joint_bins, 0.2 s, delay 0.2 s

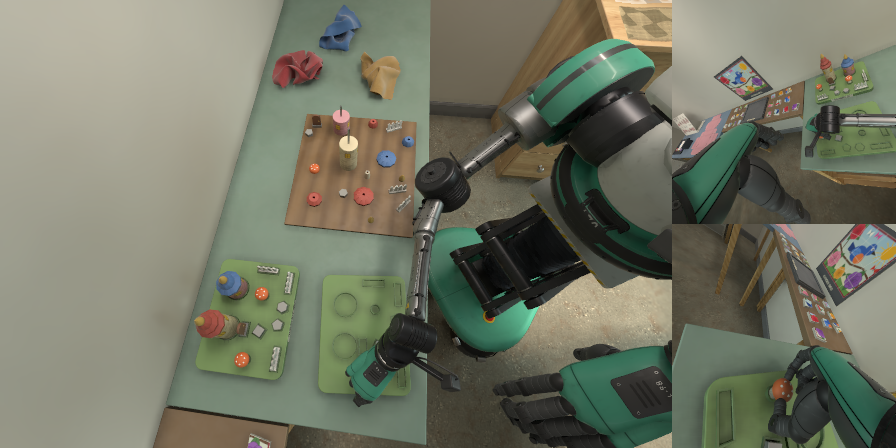R joints 70 0 -59 65 29 -69 27, 630 99 44, 1 -4 -100, 90 44 -1, 15, tips 18 25 107, 18 67 108, 6 44 63, -10 42 56, -22 42 51. L joints 100 47 -45 123 75 -115 62, 438 153 361, 0 0 -100, -100 0 0, 96, tips 15 12 123, 21 -106 124, 4 -106 125, -13 -107 122, -28 -104 102. Torso joints 187. Base. Camera 655 30 797, -12 -37 -92, -92 39 -3

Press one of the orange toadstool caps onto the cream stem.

128 128 128 128 128 128 128 55 128 125 128 128 130 128 128 128 128 128 128 128 128 128 128 128 128 128 128 128 128 128 255 128 128 128 128 128 128 128 128 128 128 128 128 128 128 128 128 128 128 128
